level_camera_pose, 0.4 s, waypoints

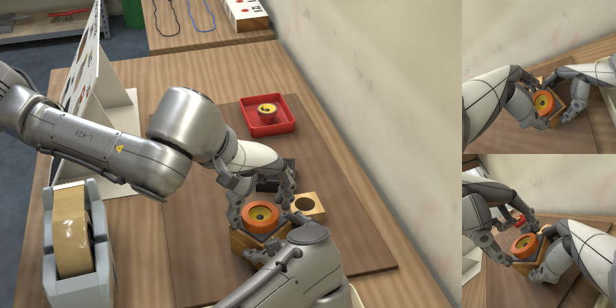R 28 620 586, -61 50 61, 71 0 71, 66, tips 12 10 134, 25 91 136, 7 92 136, -11 92 132. L 19 570 596, -1 100 -2, -81 -1 -58, 74, tips 11 -6 134, 25 -95 136, 7 -96 135, -11 -44 71. Base. Camera 668, -3 61 79, 100 5 0
R507655396439550561571500571066t500500500i500500500m500500500r500500500 L505643399499600498419499442074t500500500i500500500m500500500r500500500 B500500500

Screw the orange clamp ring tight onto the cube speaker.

R507655396439550561571501570051t504545489i498474497m500487497r499494499 L505643399499600500431500427074
